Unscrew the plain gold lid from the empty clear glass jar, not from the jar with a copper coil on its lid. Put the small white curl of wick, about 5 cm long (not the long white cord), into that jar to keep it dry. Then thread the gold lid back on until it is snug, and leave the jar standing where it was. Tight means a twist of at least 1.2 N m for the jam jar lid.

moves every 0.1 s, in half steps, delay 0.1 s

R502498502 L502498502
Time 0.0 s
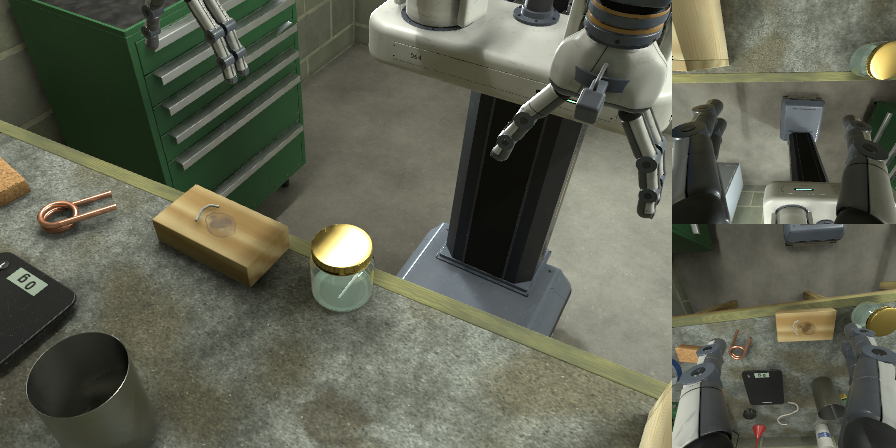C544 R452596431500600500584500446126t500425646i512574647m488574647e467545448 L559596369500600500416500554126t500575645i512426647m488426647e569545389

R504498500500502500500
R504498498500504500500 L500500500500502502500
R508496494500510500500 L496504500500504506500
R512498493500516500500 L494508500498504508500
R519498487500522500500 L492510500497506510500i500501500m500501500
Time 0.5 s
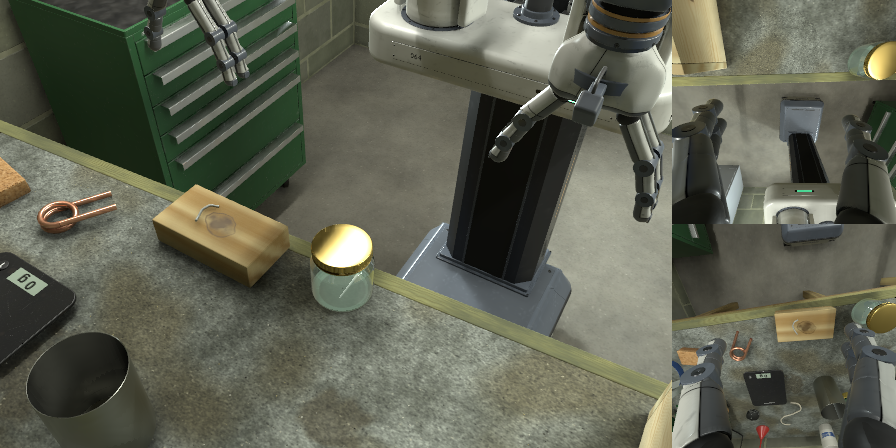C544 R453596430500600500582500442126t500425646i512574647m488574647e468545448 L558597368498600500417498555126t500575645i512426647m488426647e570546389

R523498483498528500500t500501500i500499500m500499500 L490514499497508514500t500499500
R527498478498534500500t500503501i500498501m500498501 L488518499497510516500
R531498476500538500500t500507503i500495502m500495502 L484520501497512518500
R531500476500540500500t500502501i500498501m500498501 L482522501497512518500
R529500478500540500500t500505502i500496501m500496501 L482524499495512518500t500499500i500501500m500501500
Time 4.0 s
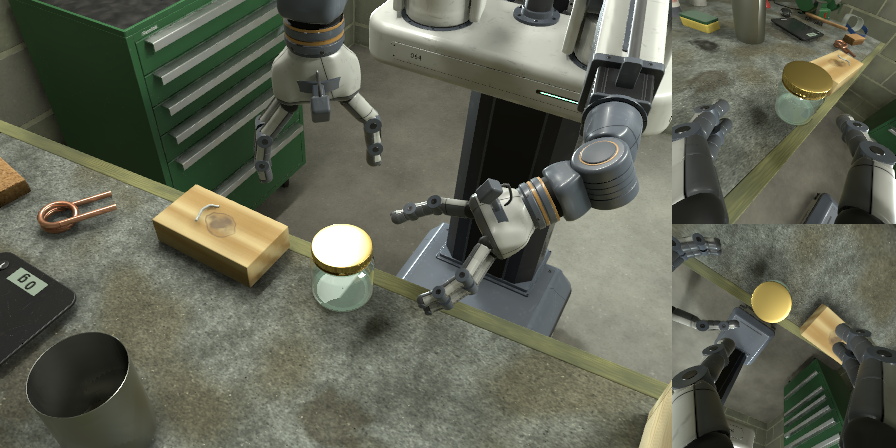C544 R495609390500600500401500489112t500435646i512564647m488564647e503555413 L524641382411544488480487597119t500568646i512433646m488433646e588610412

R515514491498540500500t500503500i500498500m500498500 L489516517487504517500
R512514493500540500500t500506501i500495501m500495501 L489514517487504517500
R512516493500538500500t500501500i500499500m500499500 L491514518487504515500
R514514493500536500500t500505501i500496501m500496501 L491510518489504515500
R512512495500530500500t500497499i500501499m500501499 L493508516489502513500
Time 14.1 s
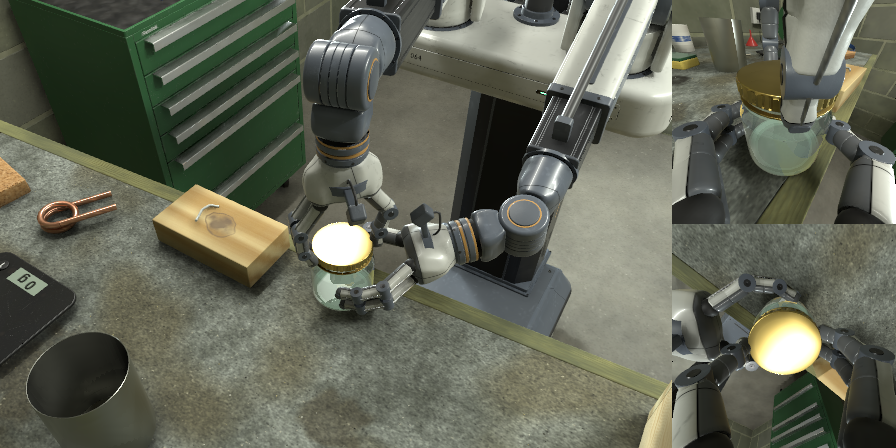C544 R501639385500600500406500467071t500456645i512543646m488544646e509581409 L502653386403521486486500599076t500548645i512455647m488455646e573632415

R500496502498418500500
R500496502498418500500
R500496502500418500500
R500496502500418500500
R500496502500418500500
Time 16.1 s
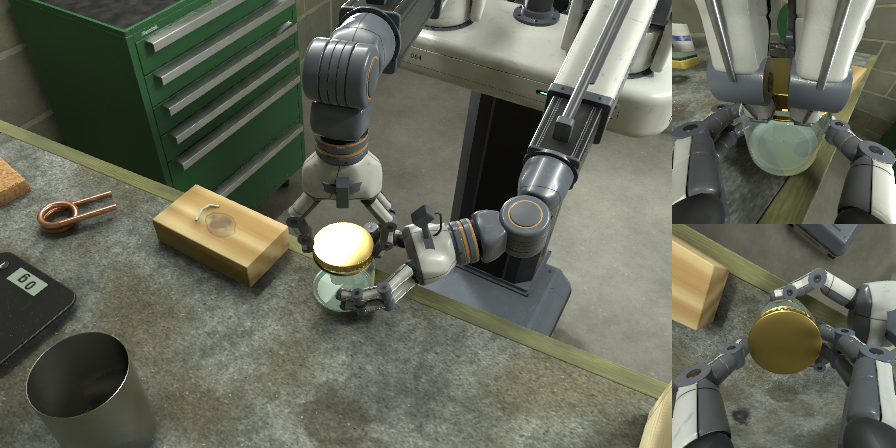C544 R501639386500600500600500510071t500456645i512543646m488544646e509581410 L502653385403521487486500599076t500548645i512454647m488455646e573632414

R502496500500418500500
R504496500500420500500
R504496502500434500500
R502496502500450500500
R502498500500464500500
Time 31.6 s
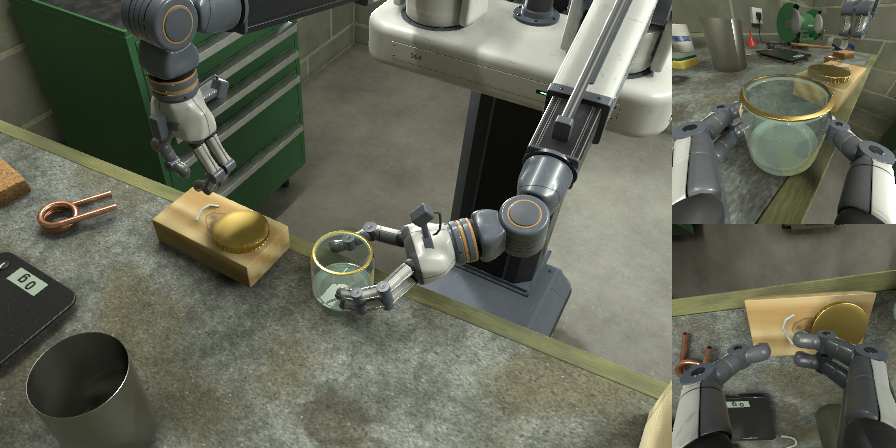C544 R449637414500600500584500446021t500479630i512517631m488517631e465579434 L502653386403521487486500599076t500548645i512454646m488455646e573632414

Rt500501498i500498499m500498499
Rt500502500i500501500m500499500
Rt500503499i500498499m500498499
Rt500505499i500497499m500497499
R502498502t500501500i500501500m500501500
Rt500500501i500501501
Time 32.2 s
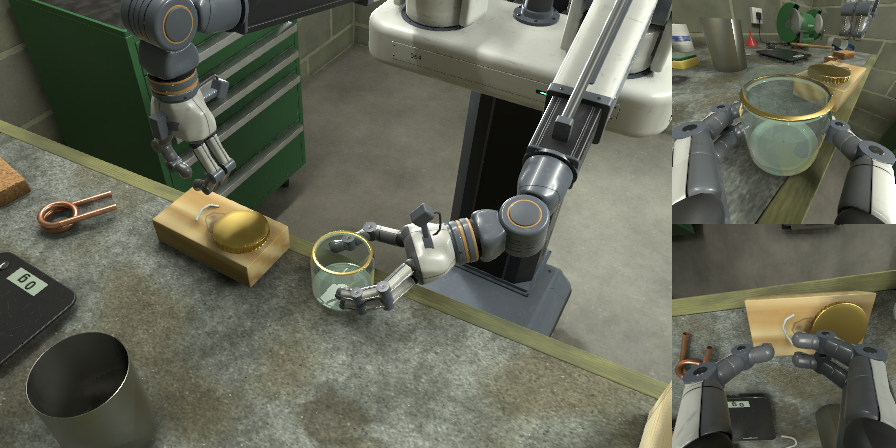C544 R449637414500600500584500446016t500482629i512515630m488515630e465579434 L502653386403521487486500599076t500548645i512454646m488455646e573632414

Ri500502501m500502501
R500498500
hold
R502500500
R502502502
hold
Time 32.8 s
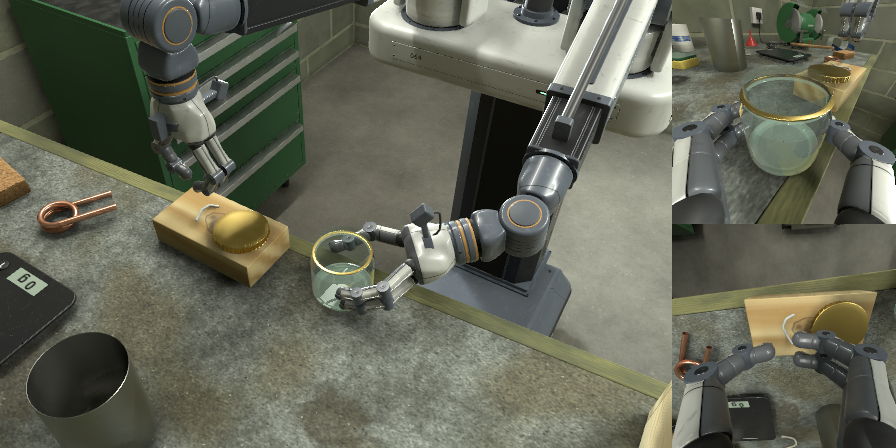C544 R449637414500600500584500446017t500483629i512516631m488516631e465580434 L502653386403521487486500599076t500548645i512454646m488455646e573632414

R502500502
R504500502
R504502502
R502502502
R502504502
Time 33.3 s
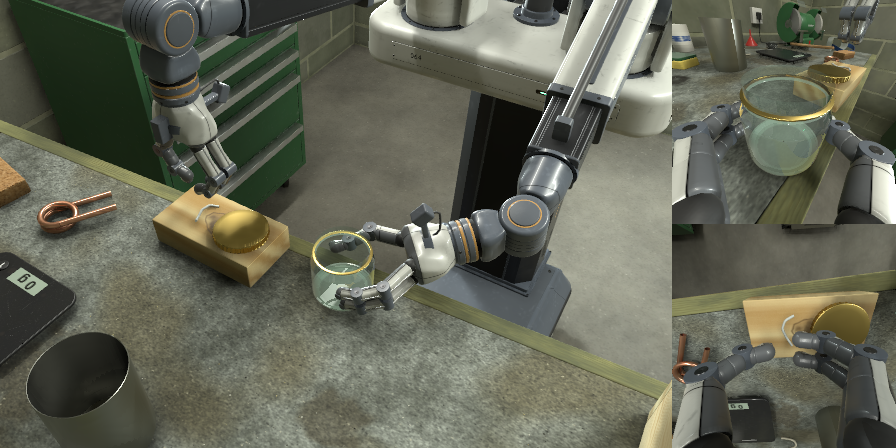C544 R449638414500600500584500446017t500483629i512516631m488516631e465581434 L502653386403521487486500599076t500548645i512454646m488455646e573632414

R502504502
R502502502
R500502502
R500502502
R500502502
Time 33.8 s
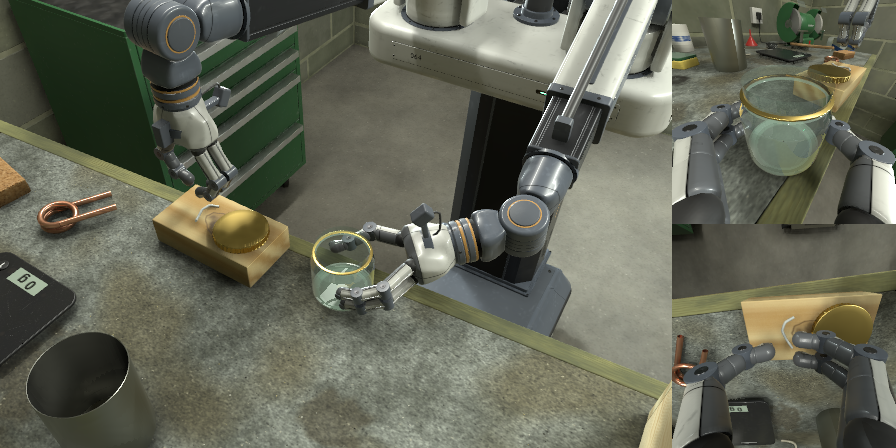C544 R449640414500600500584500446017t500483629i512516631m488516631e465582434 L502653386403521487486500599076t500548645i512454646m488455646e573632414

R502504502
R502504500
R502504500
R502504500
R504506502
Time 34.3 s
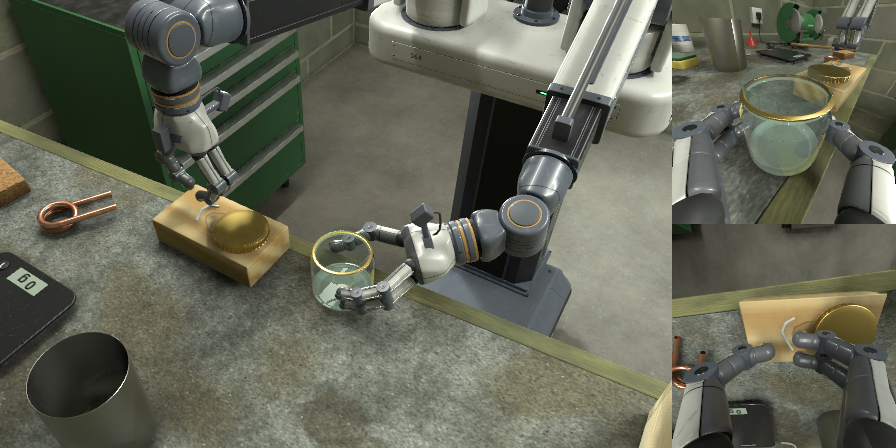C544 R449642414500600500584500446017t500483629i512516631m488516631e465583434 L502653386403521487486500599076t500548645i512454646m488455646e573632414

R504506502
R502504502
R500504502
R500504502
R502504502
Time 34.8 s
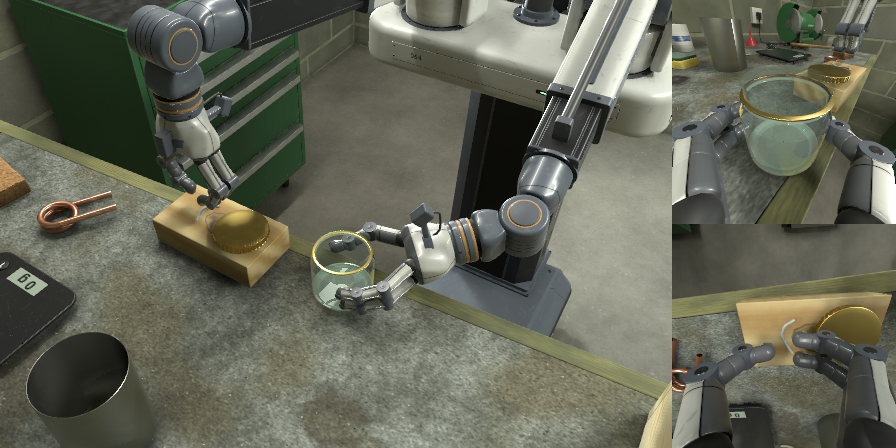C544 R449644414500600500584500446017t500483629i512516631m488516631e465585434 L502653386403521487486500599076t500548645i512454646m488455646e573632414

hold
R502502500
R502502500
R502502502
R502500502
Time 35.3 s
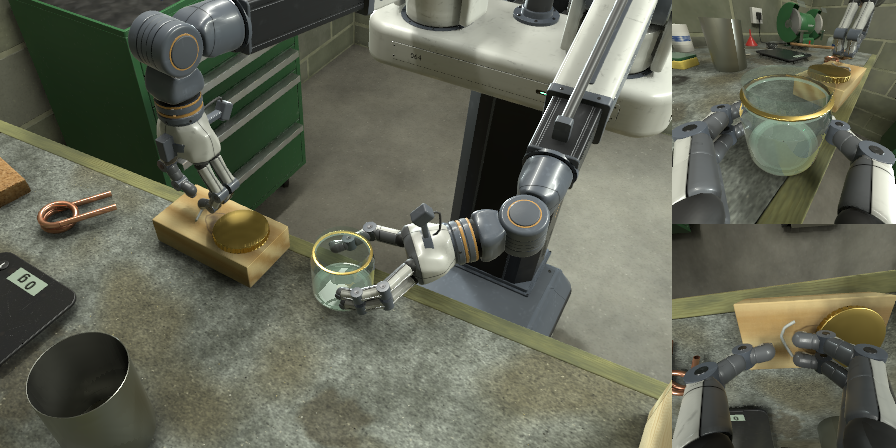C544 R449645414500600500584500446017t500483629i512516631m488516631e465586434 L502653386403521487486500599076t500548645i512454646m488455646e573632414

hold
R500498502
hold
hold
R502498502
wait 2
Rt500501500
R502498502t500503499i500498499m500498499
R502500502t500501500i500499500m500499500
R502502500t500502499i500498499m500498499
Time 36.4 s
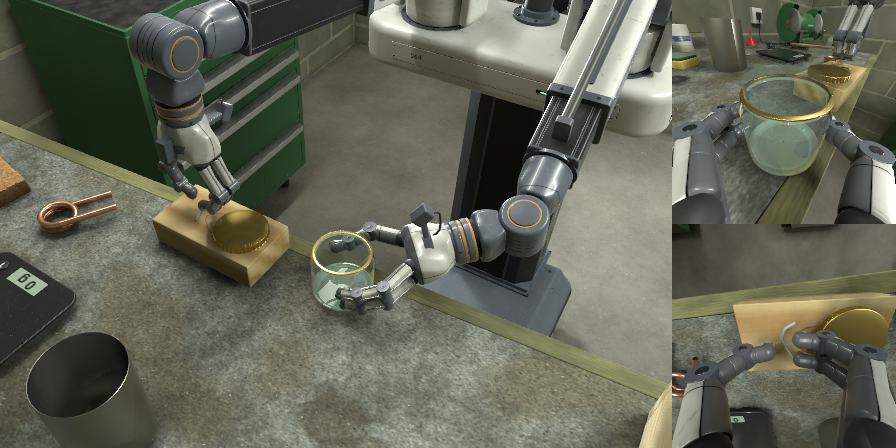C544 R449646414500600500584500446016t500483629i512516631m488516630e465587434 L502653386403521487486500599076t500548645i512454646m488455646e573632414

R502504498t500504498i500497499m500497499
R502506498t500500501i500500501m500499500
R500508500t500499501i500500501m500500501
R502508500
R502508500
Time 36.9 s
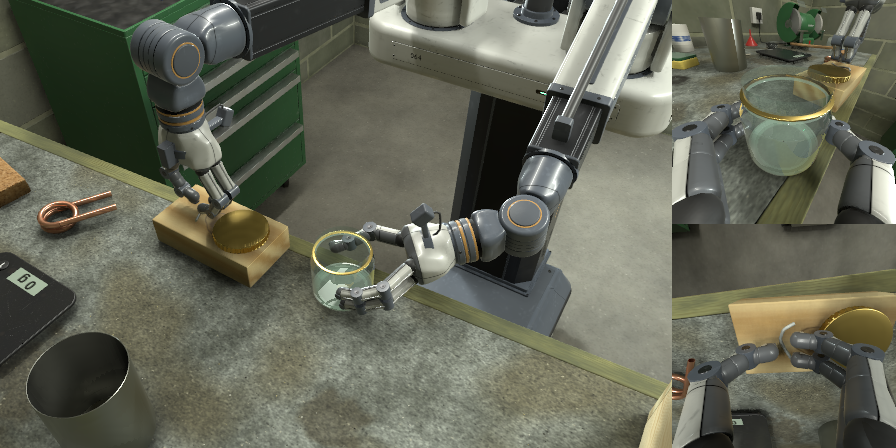C544 R449648414500600500584500446012t500485629i512514631m488514630e465589434 L502653386403521487486500599076t500548645i512454646m488455646e573632414

R502504500
R500502500
R500500502
R500500502
R502500502
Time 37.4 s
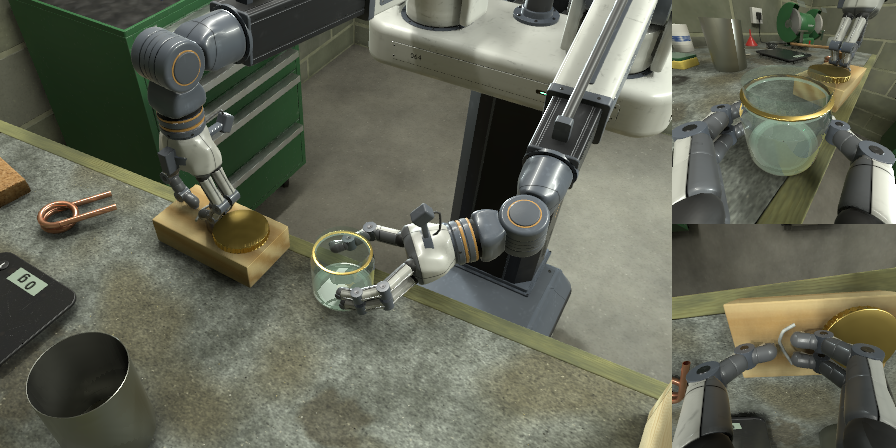C544 R449650413500600500584500446013t500484630i512514631m488515631e465590433 L502653386403521487486500599076t500548645i512454646m488455646e573632414

hold
R502496502
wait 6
R502498500
R502500500
hold
R500500502
hold
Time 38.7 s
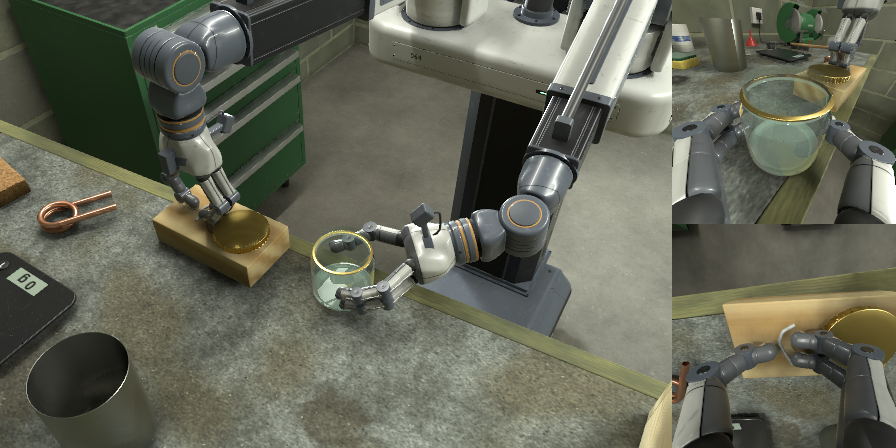C544 R449650413500600500584500446013t500484630i512514631m488514631e465590433 L502653386403521487487500599076t500548645i512454646m488455646e573632414

Ri500501500
R502500502
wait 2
Rt500505500i500495500m500495500
hold
Ri500495500
Rt500504500i500495500m500495500
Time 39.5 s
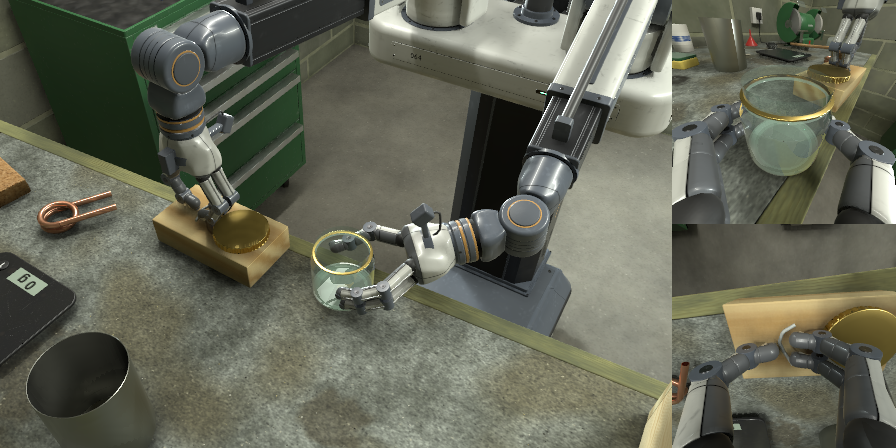C544 R449650413500600499584500446007t500487630i512512631m488511631e465591433 L502653386403521487487500599076t500548645i512454646m488455646e573632414

Rt500503500i500495500m500495500
Rt500503500i500495500m500498500
Rt500504500i500496500m500501500
R500500502t500500499i500500499m500499499
Rt500502499i500498499m500496499
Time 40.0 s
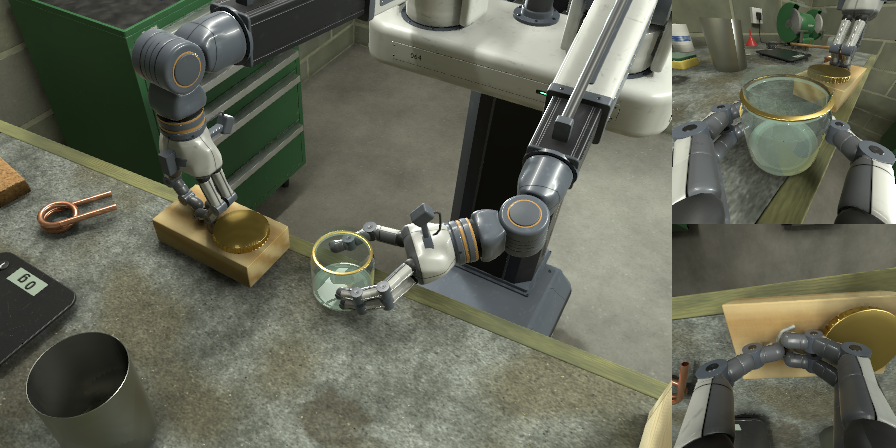C544 R449650413500600500584500446000t500492629i512505631m488508631e465591433 L502653386403521487486500599076t500548645i512454646m488455646e573632414

Rt500501498i500498499m500495498
Rt500502499
R502498502t500501500i500499500m500498499
Rm500499500
hold
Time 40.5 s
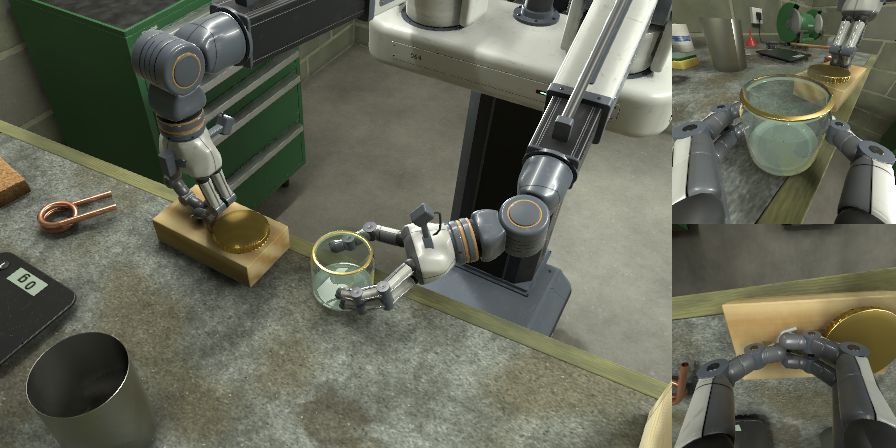C544 R449651413500600500584500446000t500494628i512504630m488504630e465591433 L502653386403521487486500599076t500548645i512454646m488455646e573632414

R502500502
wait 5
Ri500499500m500498499
hold
Rt500501499
hold
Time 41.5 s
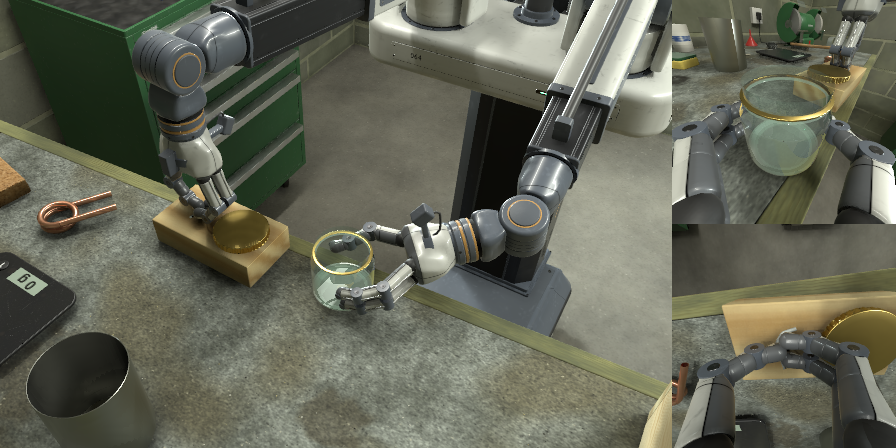C544 R449651413500600500584500446000t500494628i512504629m488504630e465591433 L502653386403521487487500599076t500548645i512454646m488455646e573632414

hold
R502490502
R500482502
R502476500
R502478500
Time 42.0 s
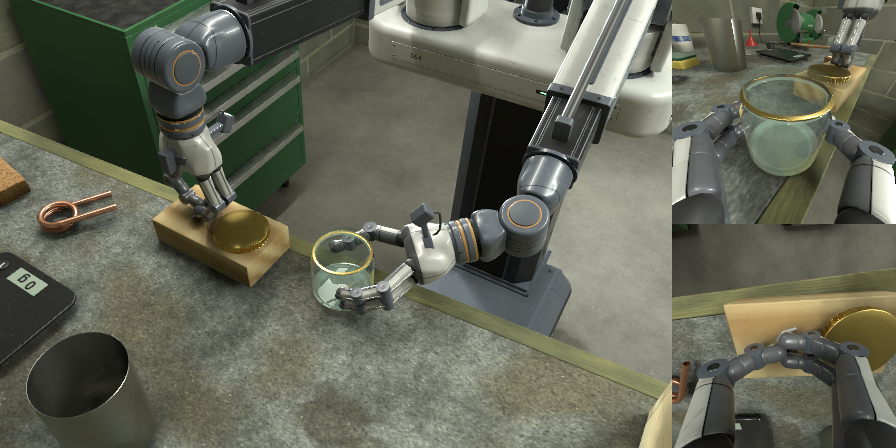C544 R449649413500600500584500446000t500494628i512504630m488504630e465590433 L502653386403521487487500599076t500548645i512454646m488455646e573632414

R502478502
R502480502
R500484502
hold
Rt500500501m500499500
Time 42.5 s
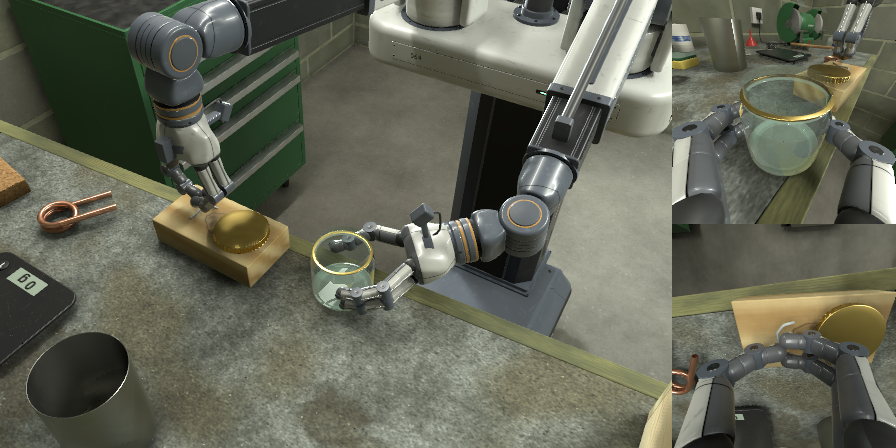C544 R449645413500600500584500446000t500494628i512504630m488504630e465586433 L502653386403521487486500599076t500548645i512454646m488455646e573632414

R502498502m500499500
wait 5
Ri500501500m500501500
R502498500t500497500i500505500m500505500
R502500500t500492501i500509501m500509501
R500502500t500491501i500510501m500510501
R498504502m500507500
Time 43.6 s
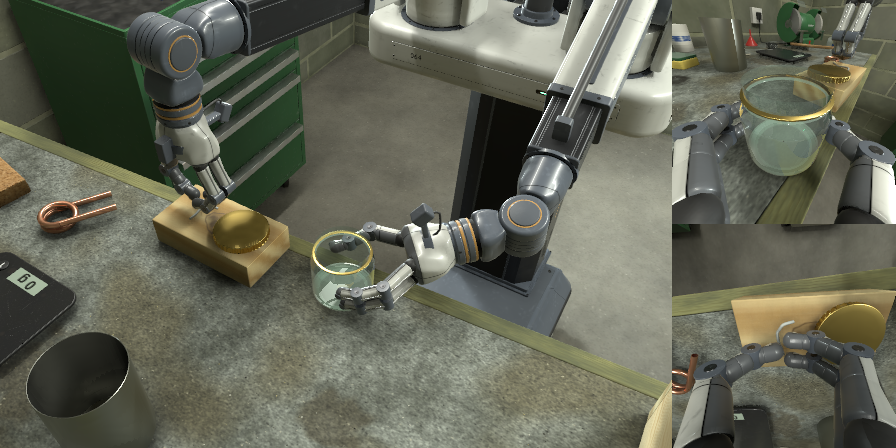C544 R449645413500600500584500446003t500489629i512509630m488509631e465586433 L502653386403521487486500599076t500548645i512454646m488455646e573632414

R498506502t500497500i500504500m500504500
R498506502
R498508500
R498508502
R500508502
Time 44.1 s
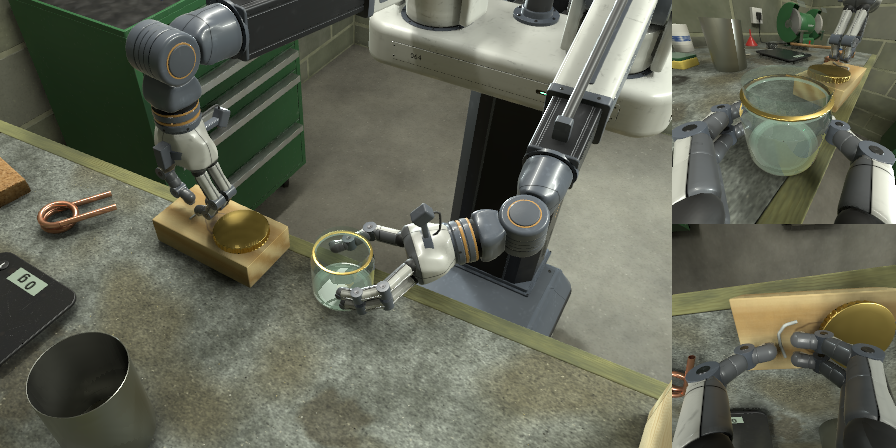C544 R448648413500600500584500446013t500484630i512514631m488514631e464588433 L502653386403521487486500599076t500548645i512454646m488455646e573632414

R500506504
R500506504
R498504504
R498502504
R498500504
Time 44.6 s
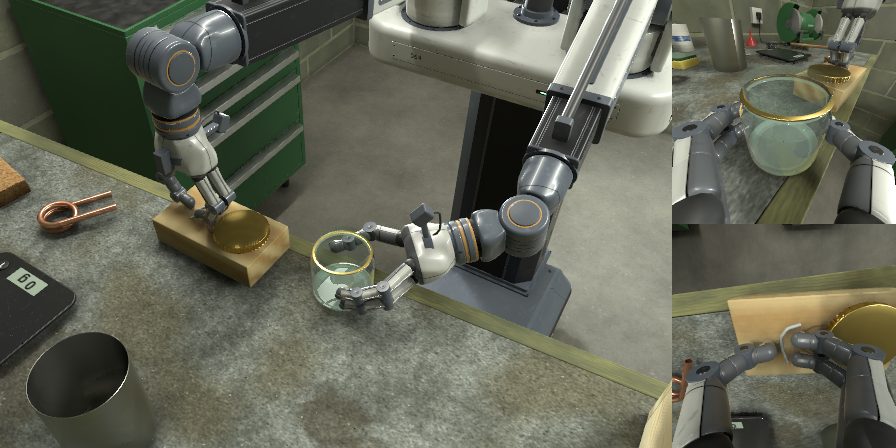C544 R448650413500600500584500446013t500484630i512514631m488514631e464590433 L502653386403521487486500599076t500548645i512454646m488455646e573632414

R498500504
R498500504
R498500504
R498500504
R498498504
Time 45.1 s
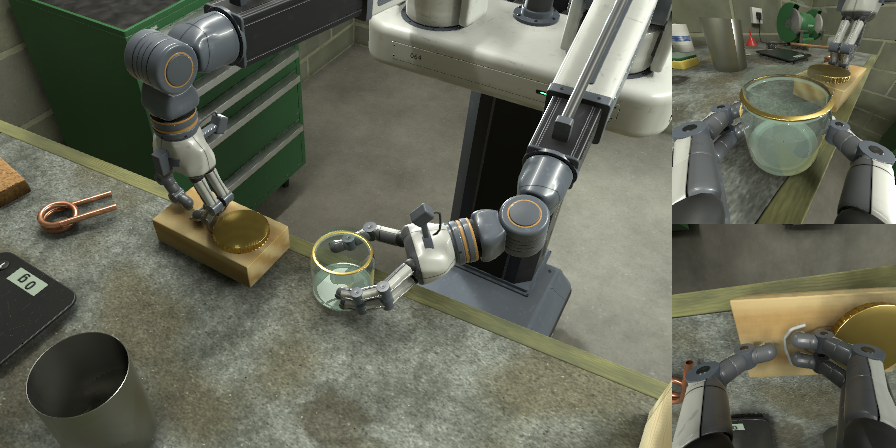C544 R447651414500600500584500446013t500484630i512514631m488514631e463591433 L502653386403521487486500599076t500548645i512454646m488455646e573632414

R498498504
hold
hold
R502496502
hold
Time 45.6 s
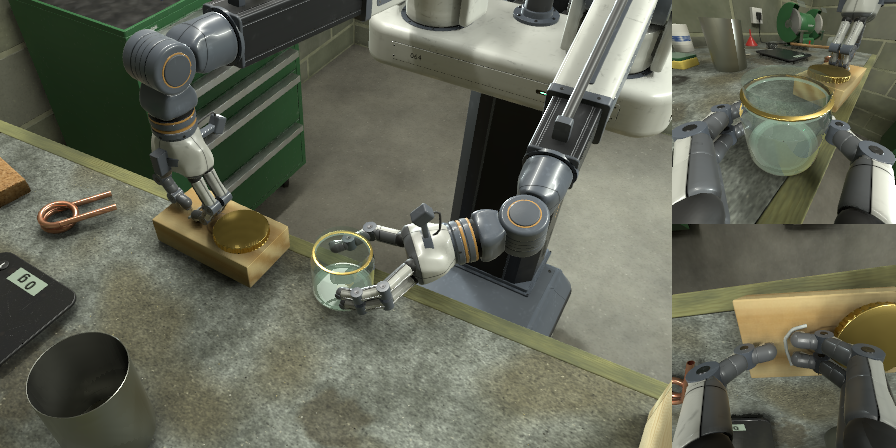C544 R446651414500600500584500446013t500484630i512514631m488514631e462591434 L502653386403521487486500599076t500548645i512454646m488455646e573632414

hold
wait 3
R500498502
R500500502
hold
R502500502
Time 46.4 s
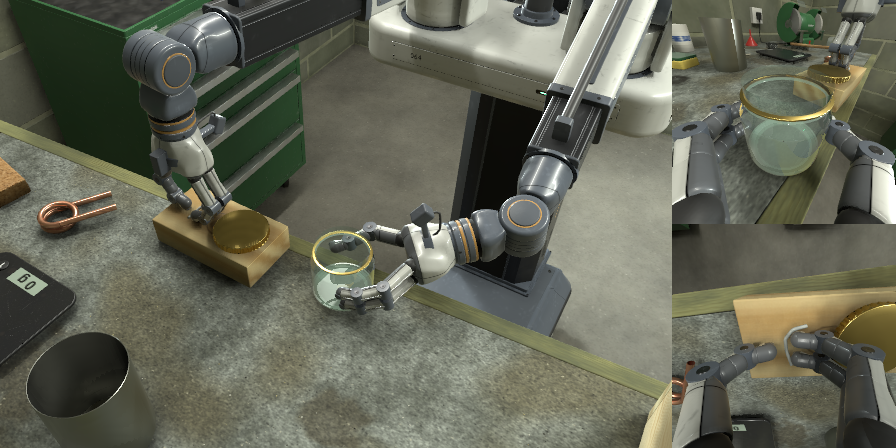C544 R446651414500600500584500446013t500484630i512514631m488514631e462591434 L502653386403521487486500599076t500548645i512454646m488455646e573632414

R502500502
hold
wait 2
R502500502
Rt500506500i500495500m500495500
hold
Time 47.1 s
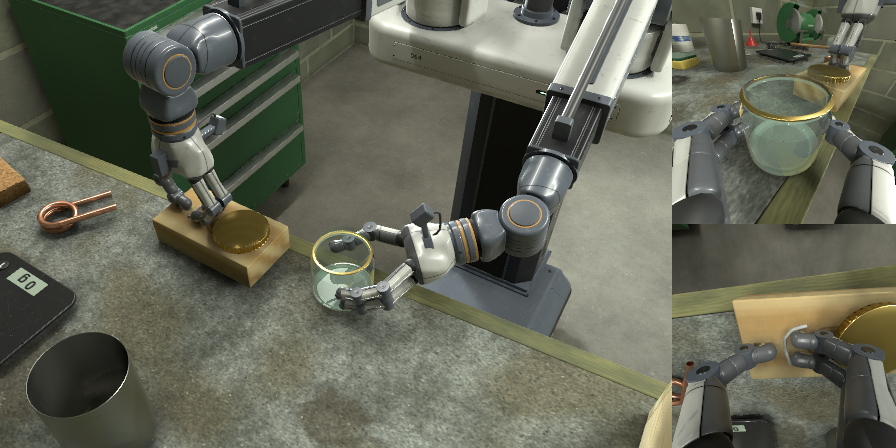C544 R446651414500600500584500446013t500484629i512514630m488514631e462592434 L502653386403521487486500599076t500548645i512454646m488455646e573632414

Rm500495500
Rt500504500i500495500m500495500
Rt500503500i500495500m500495500
Rt500498500i500500501m500500501
Rt500500498i500500499m500499499
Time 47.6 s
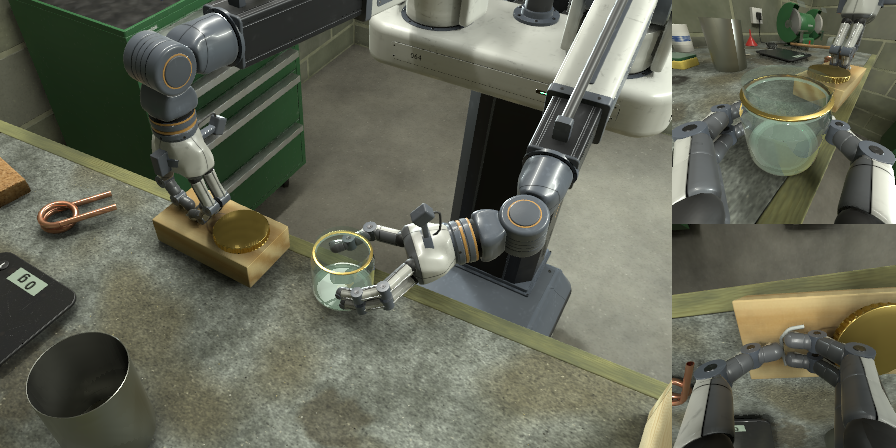C544 R446651414500600500584500446001t500490630i512508631m488508631e462592434 L502653386403521487487500599076t500548645i512454646m488455646e573632414

R502500502t500502497i500499498m500499498
R502498502t500503498i500499499
Rt500503499i500498500
hold
Rm500498500
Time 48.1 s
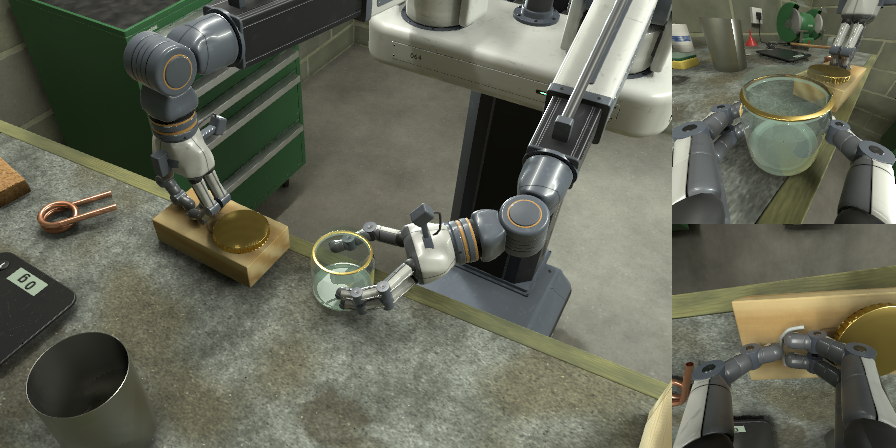C544 R446652414500600500584500446002t500490629i512508630m488508630e462592434 L502653386403521487486500599076t500548645i512454646m488455646e573632414

Rt500502499i500499500m500499500
hold
hold
R500496502
R500492502
R500486500
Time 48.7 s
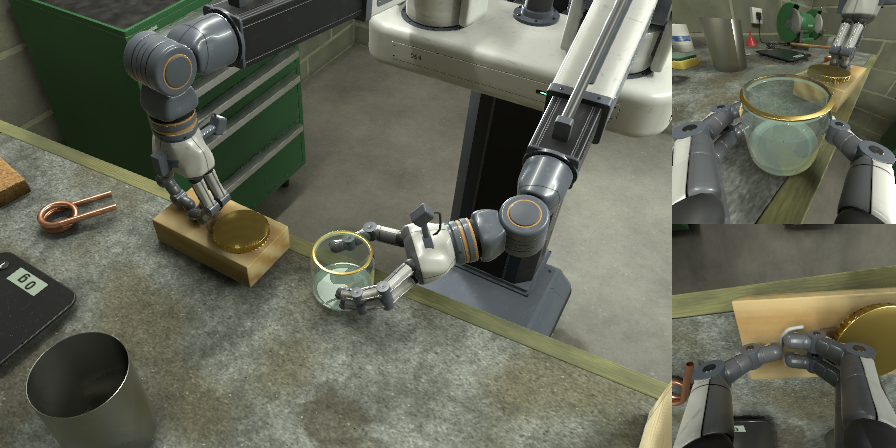C544 R446651414500600500584500446002t500490629i512508630m488508630e462592434 L502653386403521487486500599076t500548645i512454646m488455646e573632414

R502480500
R502476502
R502476502
R502476502
R500480502
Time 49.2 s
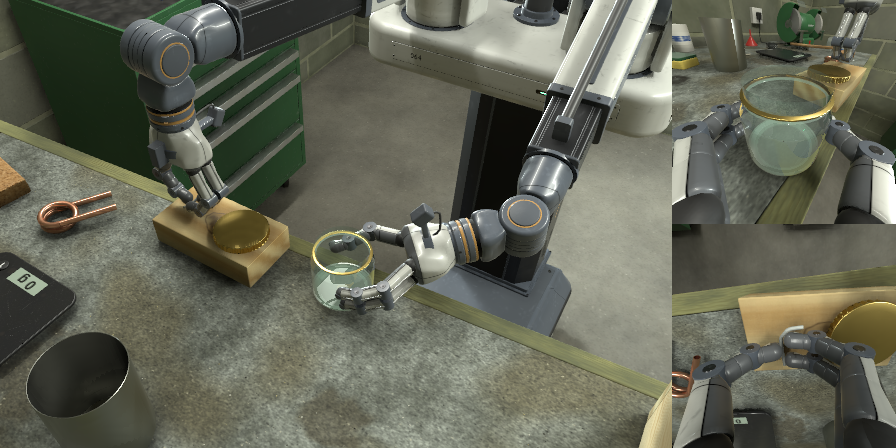C544 R446647414500600500584500446002t500490629i512508630m488508630e462588434 L502653386403521487486500599076t500548645i512454646m488455646e573632414

R500486502
hold
hold
hold
R504494500
R504492500
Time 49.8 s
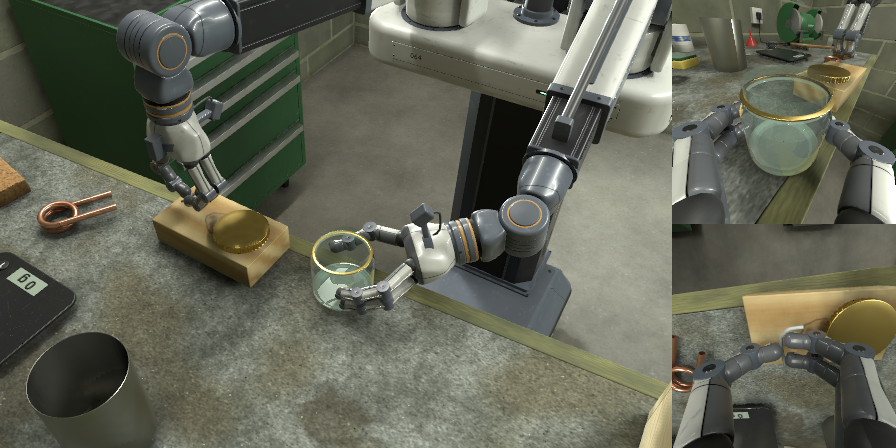C544 R446645414500600500584500446002t500490629i512508630m488508630e462586434 L502653386403521487486500599076t500548645i512454646m488455646e573632414

R508488500
R510486499
R514482495500502500500
R519478491
R525476489500502500500
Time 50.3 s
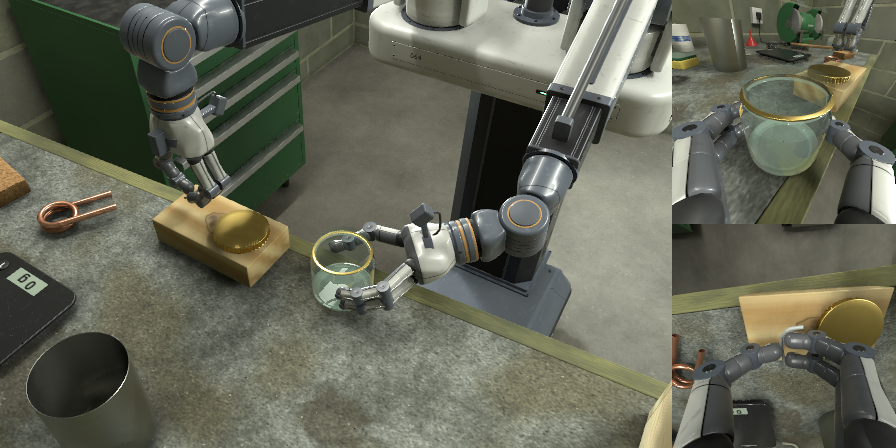C544 R448642413500600500584500446002t500490629i512508630m488508630e464584433 L502653386403521487486500599076t500548645i512454646m488455646e573632414

R531474486500502500500
R537470482500504500500
R541468476500504500500
R550468475500504500500
R556470473500504500500
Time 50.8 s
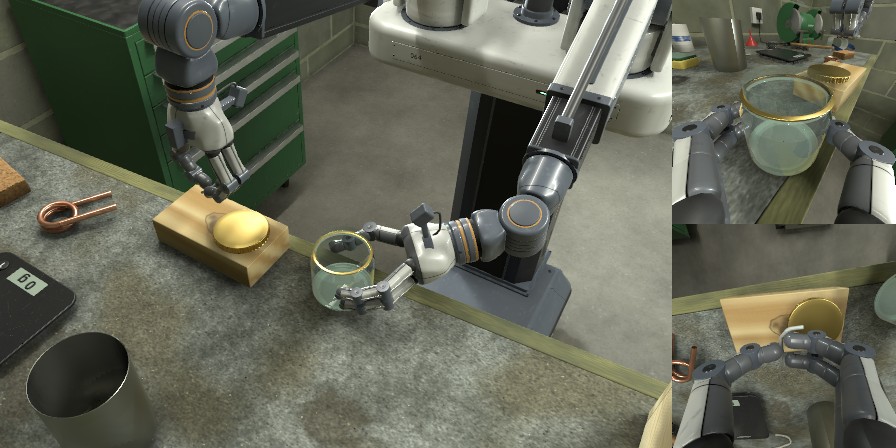C544 R457635408500600500582500443002t500490629i512508630m488508630e470579429 L502653386403521487486500599076t500548645i512454646m488455646e573632414

R560472471
R560478471500504498500
R562482471
R564486472500504500500
R564488472500504500500 Li500529493
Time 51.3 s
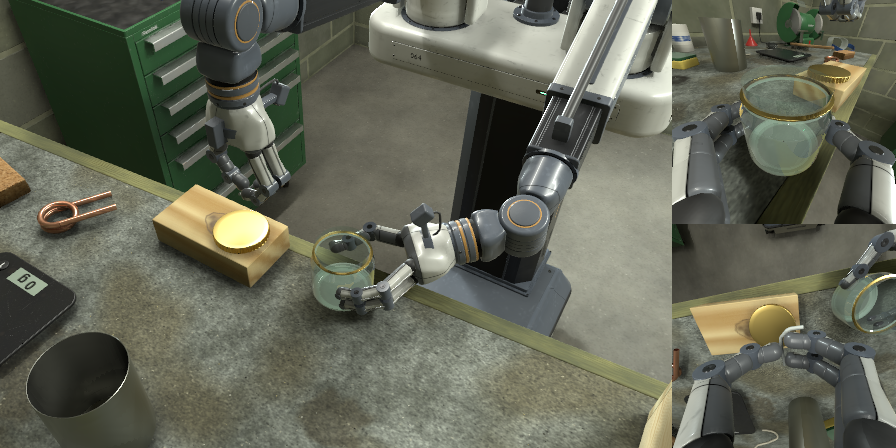C544 R472630400500600500581500441002t500490629i512508630m488508630e482574423 L502653386403521487486500599076t500548645i512454646m488455646e573632414

R562492471498504500500
R560498469498504500500
R558502471500504500500
R554506475500504498500
R549510479
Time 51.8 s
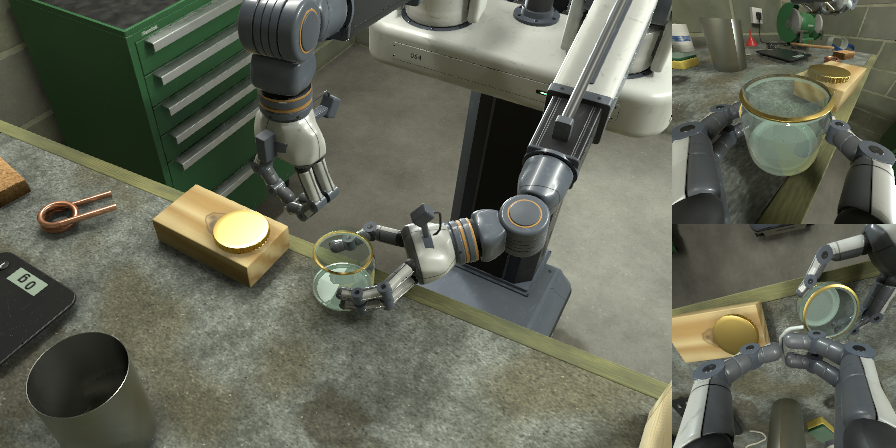C544 R487630393500600500578500438002t500490629i512508630m488508630e496573416 L502653386403521487487500599076t500548645i512454646m488455646e573632414

R545516483498504500500
R541520482
R531520488500504500500
R523520491
R516518493500502500500
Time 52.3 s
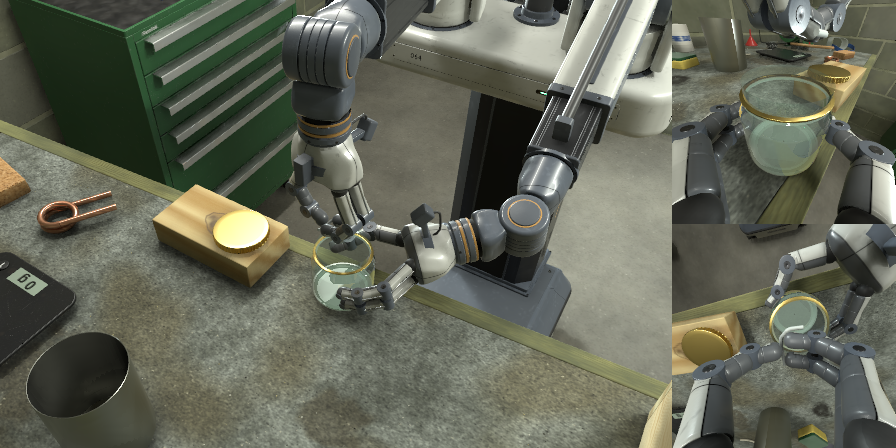C544 R497635388500600500576500435002t500490629i512508630m488508630e505577412 L502653386403521487487500599076t500548645i512454646m488455646e573632414

R514518495500502500500
R510516497
R506512500
R504506502
R502502502
